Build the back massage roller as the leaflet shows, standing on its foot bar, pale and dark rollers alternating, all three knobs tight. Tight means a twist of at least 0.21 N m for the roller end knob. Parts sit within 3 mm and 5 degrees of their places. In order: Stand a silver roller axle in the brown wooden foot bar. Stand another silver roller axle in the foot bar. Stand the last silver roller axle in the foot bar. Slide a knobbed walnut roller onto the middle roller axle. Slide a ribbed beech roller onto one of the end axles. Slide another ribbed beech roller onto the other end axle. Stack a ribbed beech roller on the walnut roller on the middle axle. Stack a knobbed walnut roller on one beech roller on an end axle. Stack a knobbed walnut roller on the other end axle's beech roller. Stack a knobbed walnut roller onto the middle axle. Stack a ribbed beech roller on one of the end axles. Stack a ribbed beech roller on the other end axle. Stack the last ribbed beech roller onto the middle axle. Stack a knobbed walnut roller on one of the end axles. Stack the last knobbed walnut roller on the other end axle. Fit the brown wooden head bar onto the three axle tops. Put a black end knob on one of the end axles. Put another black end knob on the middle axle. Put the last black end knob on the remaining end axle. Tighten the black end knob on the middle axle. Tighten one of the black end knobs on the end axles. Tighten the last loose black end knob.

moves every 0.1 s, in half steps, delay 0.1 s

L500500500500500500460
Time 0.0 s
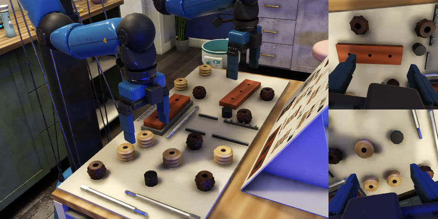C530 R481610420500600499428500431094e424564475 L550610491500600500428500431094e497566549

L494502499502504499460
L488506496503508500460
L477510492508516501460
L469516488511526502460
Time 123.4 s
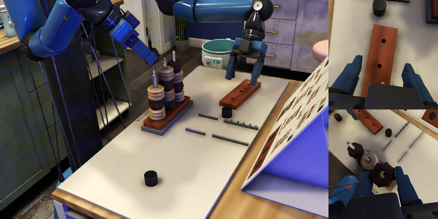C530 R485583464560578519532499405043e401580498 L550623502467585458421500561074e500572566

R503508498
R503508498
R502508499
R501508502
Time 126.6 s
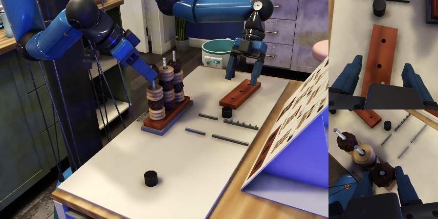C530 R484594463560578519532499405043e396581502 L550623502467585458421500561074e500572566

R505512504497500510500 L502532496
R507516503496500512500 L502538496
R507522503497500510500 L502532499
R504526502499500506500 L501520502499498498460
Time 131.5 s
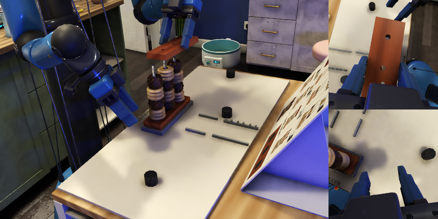C530 R473609435551586501502500400052e397580496 L497580475472581448414504551055e479577562

L487510502501500502500
L496506501501500502500
hold
hold
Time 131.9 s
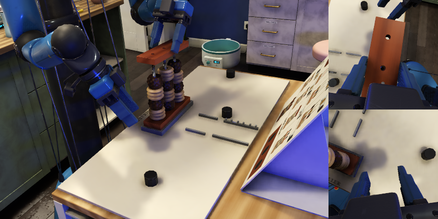C530 R473609435551586501502500400052e397580496 L492582475470580449414500551055e476578563

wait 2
L500500503
L500504503
L500506503
L498506501500498500500
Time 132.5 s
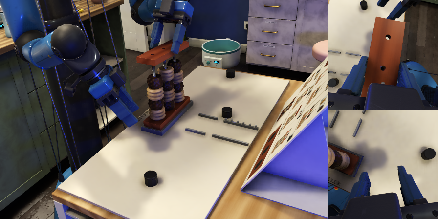C530 R473609435551586501502500400052e397580496 L492583475469580449414500551055e476578564

L500506503
hold
L501504502
L501504502
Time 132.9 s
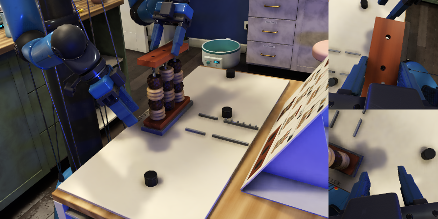C530 R473609435551586501502500400052e397580496 L492584476470580449414500551055e476579565

L500504503
L498504501
L497504500
L497504500
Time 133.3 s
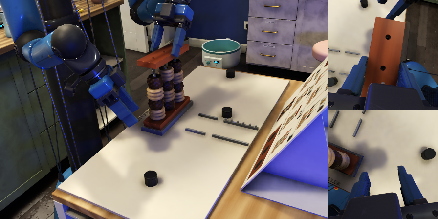C530 R473609435551586501502500400052e397580496 L492585476470580449414500551055e475579565

L499504498502500499500
L499506498503500498500
L502506499505500497500
L502506499507500495500
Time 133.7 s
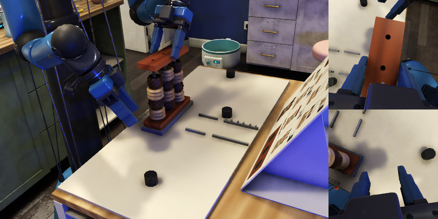C530 R473609435551586501502500400052e397580496 L492587475471581450414500551055e475579565

L500506500507500495500
L500504503505500497500
hold
L500500500502500499500
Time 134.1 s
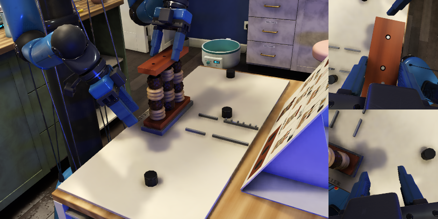C530 R473609435551586501502500400052e397580496 L492588475473584454414500551055e475579564

hold
hold
L500502500
L500508503
